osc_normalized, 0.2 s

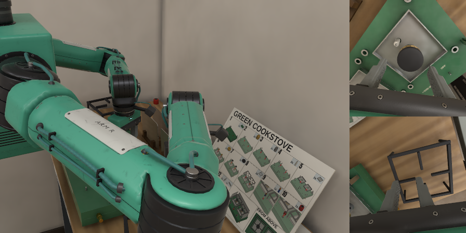R 391 -314 212, 0 0 -100, -35 -94 0, 30. L 358 -11 168, 0 0 -100, -87 -50 0, 76. Base. Camera 32 -901 717, 45 79 -42, 87 -48 3

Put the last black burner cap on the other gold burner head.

[0.000, 0.000, 0.000, 0.000, 0.000, 0.000, 0.45, 0.140, 0.127, 0.082, 0.000, 0.000, -0.033, -0.38, 0.000, 0.000, 0.000]
